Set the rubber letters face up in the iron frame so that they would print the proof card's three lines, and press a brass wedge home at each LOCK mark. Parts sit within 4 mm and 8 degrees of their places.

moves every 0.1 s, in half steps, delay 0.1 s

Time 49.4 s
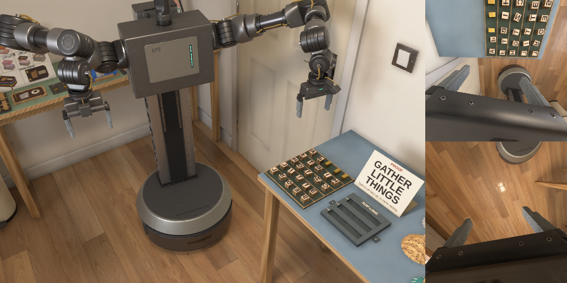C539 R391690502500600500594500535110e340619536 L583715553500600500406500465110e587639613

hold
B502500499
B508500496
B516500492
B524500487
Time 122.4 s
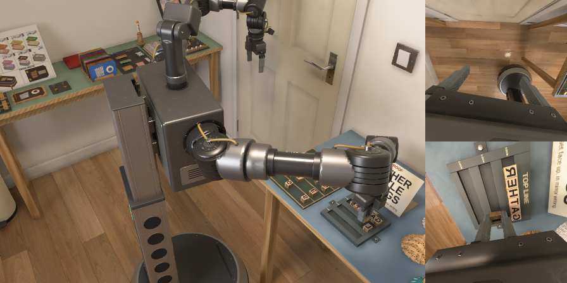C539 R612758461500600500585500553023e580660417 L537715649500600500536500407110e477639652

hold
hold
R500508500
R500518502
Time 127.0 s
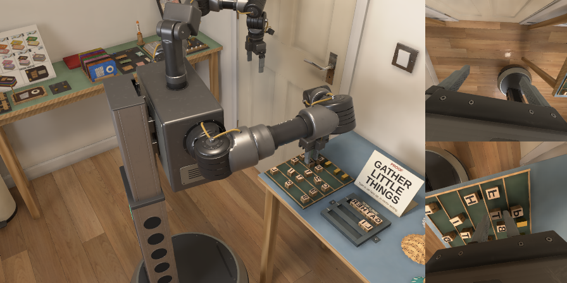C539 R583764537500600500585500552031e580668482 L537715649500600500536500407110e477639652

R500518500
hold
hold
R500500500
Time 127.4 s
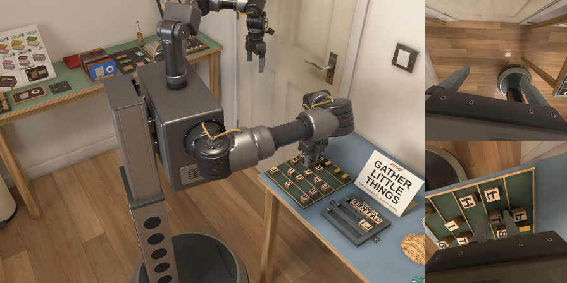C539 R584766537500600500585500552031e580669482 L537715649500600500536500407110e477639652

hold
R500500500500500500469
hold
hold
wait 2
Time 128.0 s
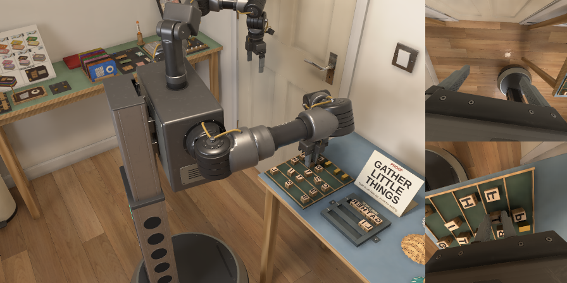C539 R584766537500600500585500552023e580669483 L537715649500600500536500407110e477639652

R500496500
R500490500
R500474500
R500458496
R504452483
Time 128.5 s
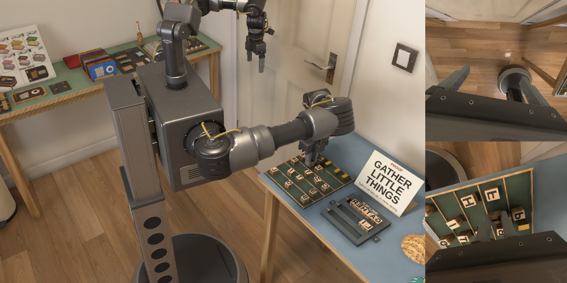C539 R584763537500600500585500552023e580666482 L537715649500600500536500407110e477639652

R511460465
R524476435
R535490406
R543498385e521486393
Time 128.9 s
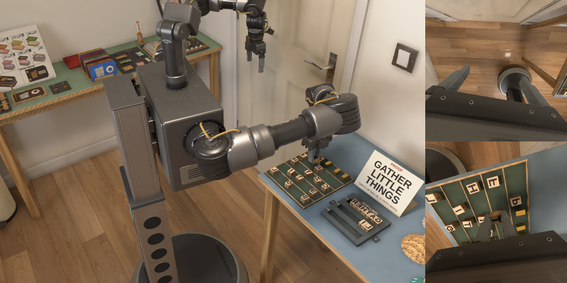C539 R587756528501600500585499552023e583661469 L537715649500600500536500407110e477639652

R544502377e515484390
R544500375e509490389
R542500377e503494389
R544500377498498500500
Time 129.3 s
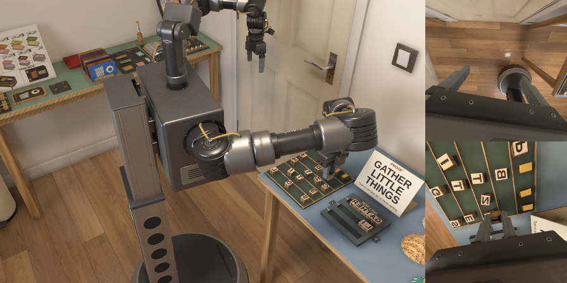C539 R596756503500600500585499552023e585659446 L537715649500600500536500407110e477639652

R544500379
R542500379
R540500383500500500500
R534504402
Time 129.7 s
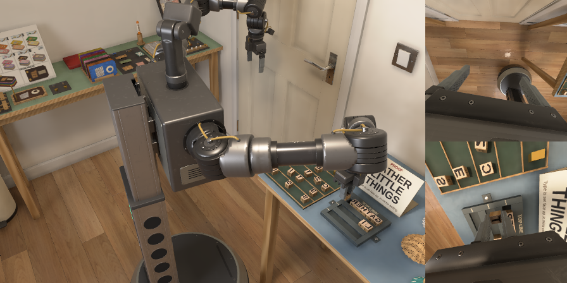C539 R605756478500600500585500553023e582659425 L537715649500600500536500407110e477639652

R525508429
R514510462
R507508485
hold
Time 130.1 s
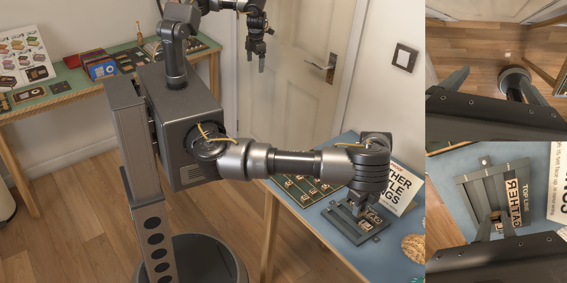C539 R609757465500600500585500553023e581660418 L537715649500600500536500407110e477639652

hold
hold
R498510500
R498520502
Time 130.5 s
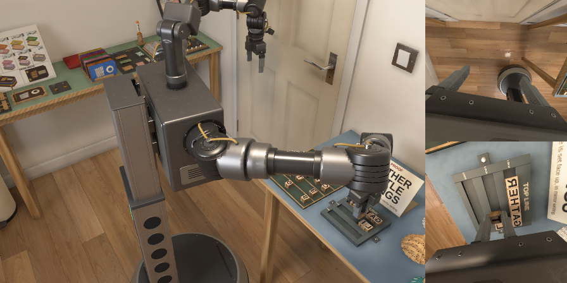C539 R609758465500600500585500553023e581661418 L537715649500600500536500407110e477639652

R500526502
R500526500
R500522498
R500516498
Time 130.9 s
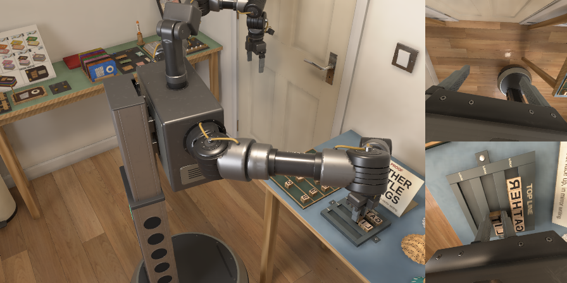C539 R609763465500600500585500553023e581664419 L537715649500600500536500407110e477639652

R502512498
R502508498
R502504498
hold
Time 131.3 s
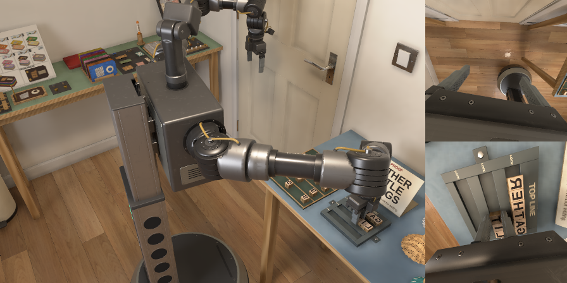C539 R609765465500600500585500553023e582665419 L537715649500600500536500407110e477639652

hold
hold
R500500500500500500515
R500500500500500500508
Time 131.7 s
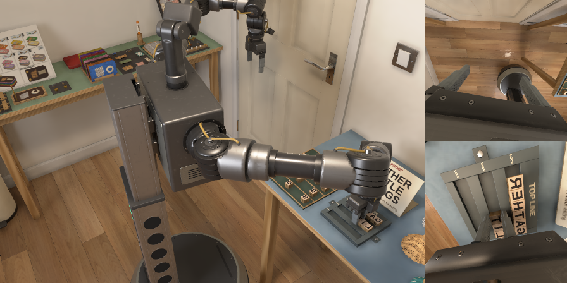C539 R609765464500600500585500553027e582665419 L537715649500600500536500407110e477639652

hold
hold
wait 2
R500498500
R500494500
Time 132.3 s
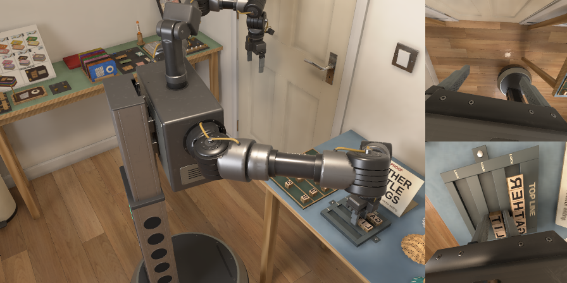C539 R609765464500600500585500553031e582665419 L537715649500600500536500407110e477639652

R498482500
R498464500
R491456511
R477458528500502500500e499468512
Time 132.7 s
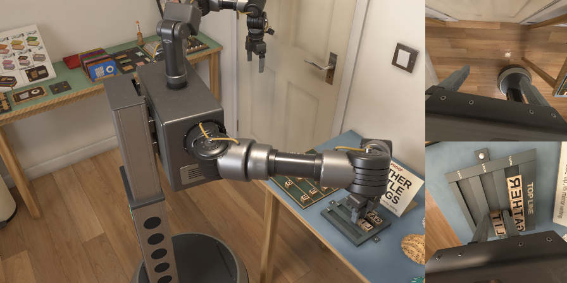C539 R609760465500600500585500553031e581662418 L537715649500600500536500407110e477639652

R459472556500504500500
R440486580500506502500
R425498596500506502500
R422500600500506500500
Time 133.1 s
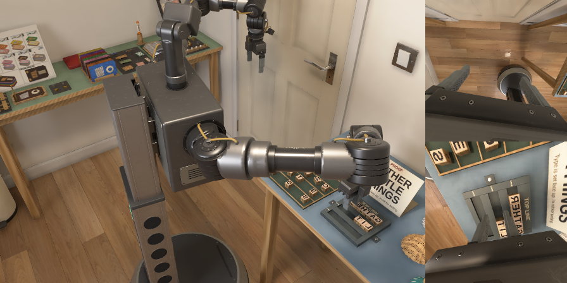C539 R600755477500600500587500550031e583659427 L537715649500600500536500407110e477639652

R420500603500508500500
R420500603500508500500
R422500600500508500500e505500606
R422500602500506500500e499496611
